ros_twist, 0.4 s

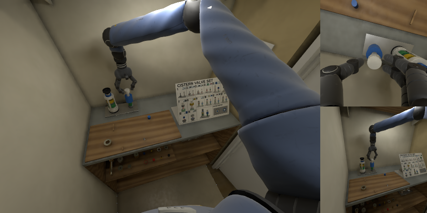R 891 80 1013, 4 1 -100, -25 97 0, 47, tips 0 -35 176, 15 35 178, -15 34 178. Camera 139 -18 1541, 70 -14 -70, -19 -98 0

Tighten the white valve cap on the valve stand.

twist: {linear: {x: 0.000, y: 0.003, z: 0.004}, angular: {x: -0.03, y: 0.03, z: 0.66}}
gripper: {position: 0.047}
thumb: {thumb_x: 0.000, thumb_y: 0.000, thumb_z: 0.000}
index: {index_x: 0.000, index_y: 0.000, index_z: 0.000}
middle: {middle_x: 0.000, middle_y: 0.000, middle_z: 0.000}
